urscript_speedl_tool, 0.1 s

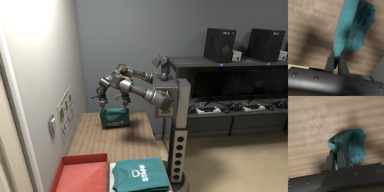R -354 809 1548, 0 100 5, -15 -5 99, 8. L -155 809 1578, -1 100 5, -16 -5 99, 11. Base. Camera 1025, 1 39 92, 100 -2 0

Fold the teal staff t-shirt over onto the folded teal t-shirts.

speedl(in_tool([0.009, 0.001, -0.144, 0.07, 0.01, 0.04]), a=5) # right
rq_move(243) # right
speedl(in_tool([0.005, 0.001, -0.150, 0.11, -0.02, 0.05]), a=5) # left
rq_move(242) # left
set_base([0.000, 0.000, 0.00])
